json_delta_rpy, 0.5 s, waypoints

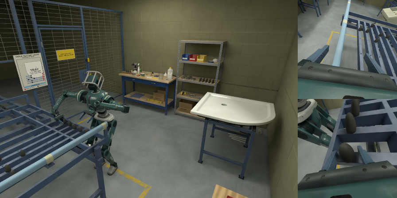R 278 -360 20, -13 81 -57, 99 16 0, 62. L 493 278 319, 85 -9 -52, -10 -99 1, 110. Base. Camera 1512 1528 1141, -82 -43 -37, -46 89 0

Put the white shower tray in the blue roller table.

{"right": {"position": {"x": 1.2, "y": -4.4, "z": 14.9}, "rotation": {"roll": -0.4, "pitch": -0.2, "yaw": 0.0}, "grip": 0.59}, "left": {"position": {"x": 0.0, "y": -0.1, "z": -0.1}}}
